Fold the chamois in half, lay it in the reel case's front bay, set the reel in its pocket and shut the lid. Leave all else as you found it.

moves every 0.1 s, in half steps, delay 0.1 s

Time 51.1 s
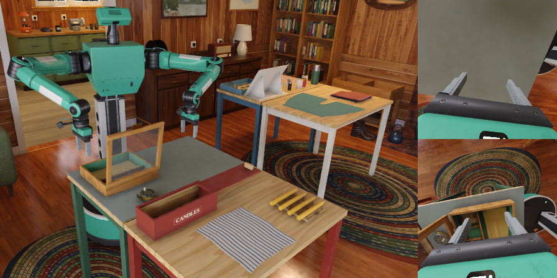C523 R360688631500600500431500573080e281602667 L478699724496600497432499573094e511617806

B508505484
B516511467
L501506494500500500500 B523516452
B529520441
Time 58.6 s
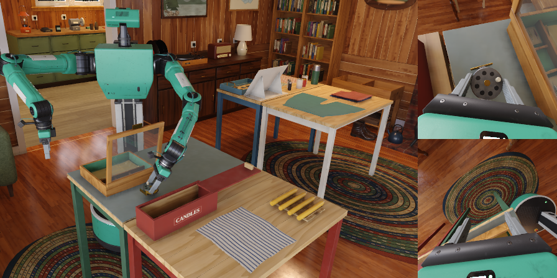C523 R321688623500600500462500593080e260602684 L442716608448584483470500595070e490643704

L584454565500476502500e634456584
L581458571502474502500
L573452573502472500500
L560446577500470500500
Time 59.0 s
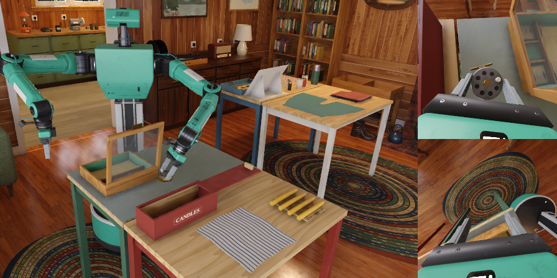C523 R321688623500600500462500593080e260603684 L460706622452584474452500588070e515634722

L547440581500468500500
L534436585502466502500
L515432588502464500500e562444600
L497430587500460500500e549446592
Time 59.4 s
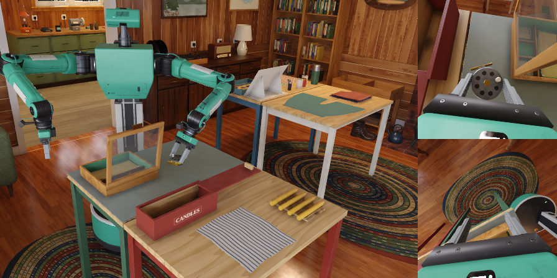C523 R321688623500600500462500593080e260603684 L469693641460584463432500573070e530622742

L474432581500458500500
L455436575502458500500
L432444563502456500500
L414456550500454500500
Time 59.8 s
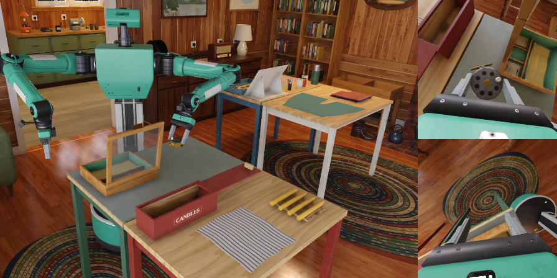C523 R321688623500600500462500593080e260603684 L463678659474584452413500548070e535616751

L397474533500454500500
L390494516500454500500e452508402
L388516493500458502500e433512383
L392534478500460502500
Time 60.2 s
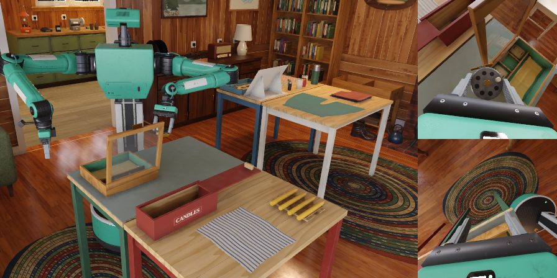C523 R321688623500600500462500593080e260602684 L441673666492584446401500516070e524617730

L401548465500464500500
L408558456500468500500
L418568447500472500500e408552423
L429576443500476500500e409546438
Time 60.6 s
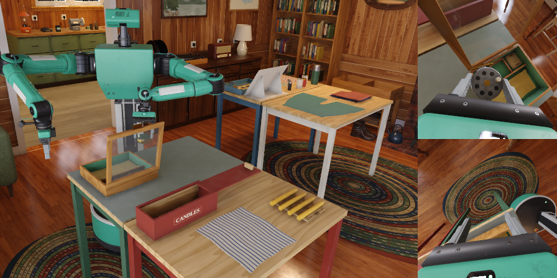C523 R321688623500600500462500593080e260603684 L421684658506584446400500490070e502627708

L435580440500478500500e413548451
L440582437498478502500e417552461
L455580446498482502500e431550476
L469576456500488500500e449544487
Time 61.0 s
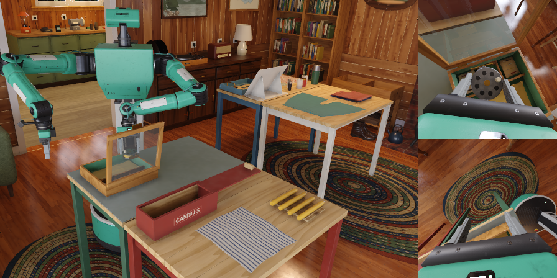C523 R321688623500600500462500593080e260602684 L408701645515584447404500473070e483638699

L489570468500494500500e472536497
L504562478e493526505
L509550485
L508536491
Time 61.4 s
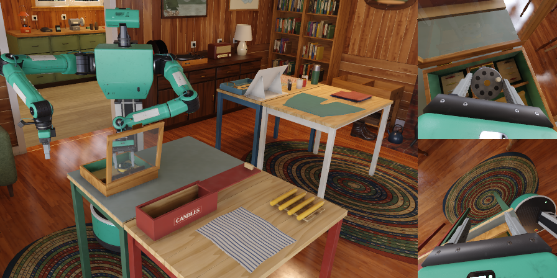C523 R321688623500600500462500593080e260602684 L406714639517584448405500469070e478645698

L503522494
hold
hold
hold
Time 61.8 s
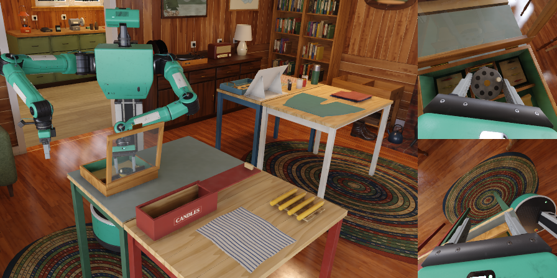C523 R321688623500600500462500593080e260602684 L407718638517584448405500469070e478646699

hold
hold
hold
L498502500
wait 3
L500506498
L500510498500502500500
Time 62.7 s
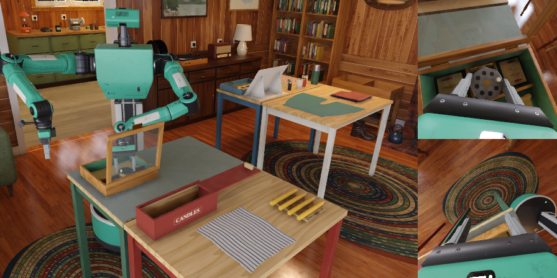C523 R321688623500600500462500593080e260602684 L407718639517584448405500469070e478646699

L500516498
L498522500
L496522501
L493520503
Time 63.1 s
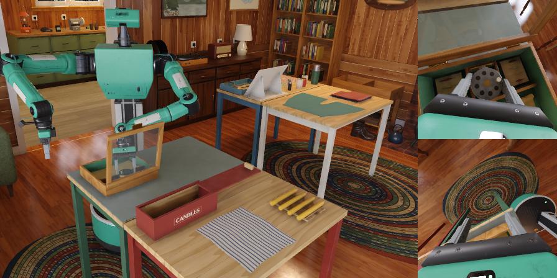C523 R321688623500600500462500593080e260602684 L407721639516584448405500470070e478648700

L494518501
L496516499
L498516498
L498514498
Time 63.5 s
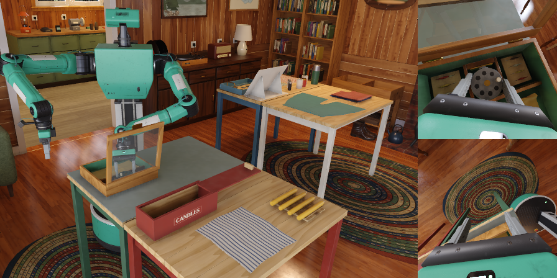C523 R321688623500600500462500593080e260602684 L406724639516584448405500470070e477650700

hold
L498506498
hold
hold
L498506498500500502516
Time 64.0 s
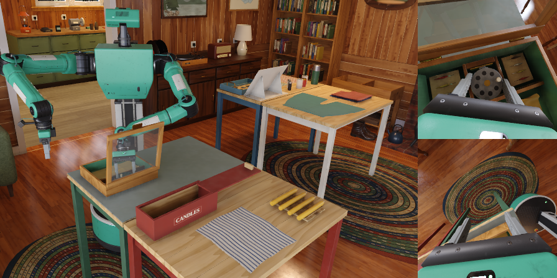C523 R321688623500600500462500593080e260603684 L406725639516584448405500470070e477650700

hold
hold
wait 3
L500498500
L498480502e513482498
